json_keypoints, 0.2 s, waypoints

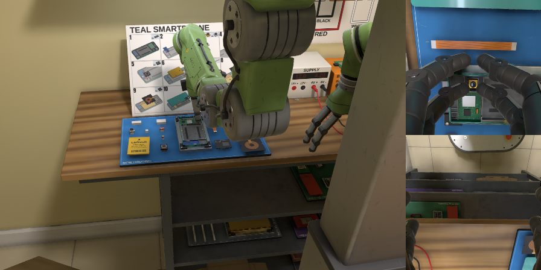R 237 -81 139, 0 0 -100, 0 100 0, 126, tips 18 -74 147, 18 74 147, -18 74 147, -18 -74 147. L 553 202 49, 0 -17 -99, -100 4 0, 5, tips 18 11 147, 18 -11 147, -18 -12 146, -18 12 147. Camera -478 405 691, 81 -16 -56, -18 -98 2
{"right": {"points": [237.7, -80.5, 258.7, 237.5, -153.6, 138.8, 237.5, -7.5, 138.7], "thumb": [18.4, -73.8, 146.7], "index": [18.4, 73.7, 146.7], "middle": [-18.4, 73.6, 146.7], "ring": [-18.4, -73.7, 146.7]}, "left": {"points": [553.4, 222.6, 166.9, 540.2, 203.0, 48.6, 565.6, 201.9, 48.7], "thumb": [18.4, 10.8, 146.7], "index": [18.4, -10.6, 146.7], "middle": [-18.4, -11.5, 146.4], "ring": [-18.4, 11.6, 146.5]}}

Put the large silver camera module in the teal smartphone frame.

{"right": {"points": [237.6, -80.6, 258.7, 237.5, -153.7, 138.8, 237.5, -7.6, 138.7]}, "left": {"points": [553.4, 222.4, 170.2, 539.8, 202.8, 51.9, 566.0, 201.7, 51.9], "thumb": [18.4, 11.0, 146.8], "index": [18.4, -10.7, 146.8], "middle": [-18.4, -11.4, 146.4], "ring": [-18.4, 11.2, 146.2]}}
